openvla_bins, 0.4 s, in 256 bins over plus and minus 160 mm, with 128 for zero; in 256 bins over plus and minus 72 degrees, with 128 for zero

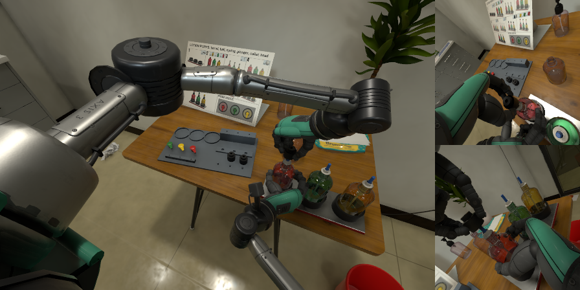R 194 86 558, 19 -50 85, 98 9 -17, 55, tips 15 9 124, 24 78 125, 7 79 126, -10 43 55, -22 42 50. L 185 16 490, 5 71 71, 57 56 -60, 22, tips 15 -28 124, 24 -65 125, 6 -64 125, -10 -43 56, -22 -42 51. Base. Head 27 39. Camera 1304, -5 -71 -71

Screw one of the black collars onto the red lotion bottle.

128 128 128 128 128 128 106 128 128 128 128 128 128 128 128 128 128 128 128 128 128 128 128 138 139 128 128 128 19 128 128 128 128 128 128 128 128 128 128 128 128 128 128 128 128 128 128 128 128
